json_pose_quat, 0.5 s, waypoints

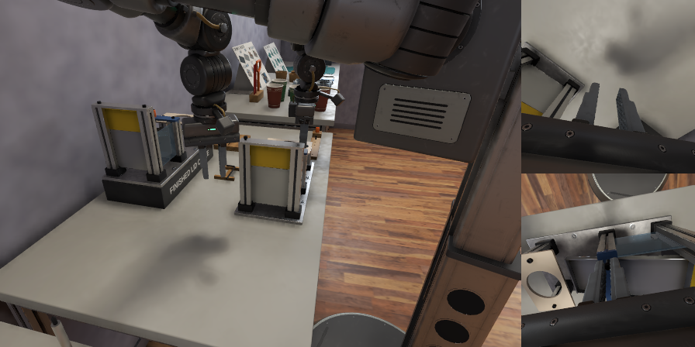R 332 -85 971, 0 0 -100, -37 93 0, 9. L 410 216 989, 0 0 -100, 69 72 0, 26. Base. Camera 14 666 1301, 46 -75 -47, -85 -53 1
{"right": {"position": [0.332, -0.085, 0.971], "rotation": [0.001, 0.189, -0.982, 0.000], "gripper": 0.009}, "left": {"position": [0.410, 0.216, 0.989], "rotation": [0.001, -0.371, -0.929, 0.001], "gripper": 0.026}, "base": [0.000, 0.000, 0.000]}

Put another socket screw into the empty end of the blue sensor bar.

{"right": {"position": [0.332, -0.085, 0.968], "rotation": [0.000, 0.189, -0.982, 0.000], "gripper": 0.000}}
